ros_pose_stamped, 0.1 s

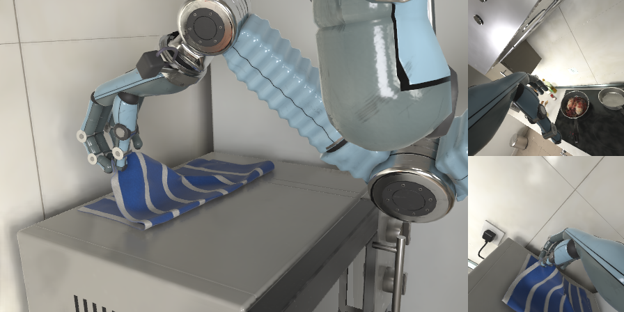R 506 -592 1348, 0 0 -100, 67 -74 0, 0, tips 16 86 124, 26 98 127, 7 99 126, -11 93 122, -28 96 106. L 515 -19 1519, 0 0 -100, -100 0 0, 108, tips 16 -23 126, 25 -155 127, 7 -155 127, -11 -156 122, -28 -156 103. Camera 485 45 1523, -21 -94 -27, -98 22 -2
right_pose: {position: {x: 0.5058, y: -0.5922, z: 1.3479}, orientation: {x: 0.934, y: 0.358, z: 0.001, w: 0.001}}
right_gripper: {position: 0.0000}
right_thumb: {thumb_x: 0.0160, thumb_y: 0.0860, thumb_z: 0.1240}
right_index: {index_x: 0.0258, index_y: 0.0976, index_z: 0.1269}
right_middle: {middle_x: 0.0070, middle_y: 0.0991, middle_z: 0.1265}
right_ring: {ring_x: -0.0109, ring_y: 0.0934, ring_z: 0.1221}
right_little: {little_x: -0.0277, little_y: 0.0956, little_z: 0.1065}
left_pose: {position: {x: 0.5148, y: -0.0188, z: 1.5191}, orientation: {x: 0.708, y: -0.707, z: 0.000, w: 0.001}}
left_gripper: {position: 0.1080}
left_thumb: {thumb_x: 0.0161, thumb_y: -0.0229, thumb_z: 0.1264}
left_index: {index_x: 0.0249, index_y: -0.1552, index_z: 0.1273}
left_middle: {middle_x: 0.0065, middle_y: -0.1551, middle_z: 0.1273}
left_ring: {ring_x: -0.0114, ring_y: -0.1558, ring_z: 0.1225}
left_little: {little_x: -0.0280, little_y: -0.1557, little_z: 0.1031}

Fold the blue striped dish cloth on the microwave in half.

right_pose: {position: {x: 0.4792, y: -0.5890, z: 1.3720}, orientation: {x: 0.934, y: 0.358, z: 0.000, w: 0.001}}
right_thumb: {thumb_x: 0.0182, thumb_y: 0.1021, thumb_z: 0.1159}
right_index: {index_x: 0.0226, index_y: 0.0835, index_z: 0.1219}
right_middle: {middle_x: 0.0064, middle_y: 0.0912, middle_z: 0.1244}
right_ring: {ring_x: -0.0109, ring_y: 0.0933, ring_z: 0.1221}
right_little: {little_x: -0.0277, little_y: 0.0963, little_z: 0.1064}
left_pose: {position: {x: 0.5145, y: -0.0188, z: 1.5193}, orientation: {x: 0.708, y: -0.706, z: 0.000, w: 0.001}}
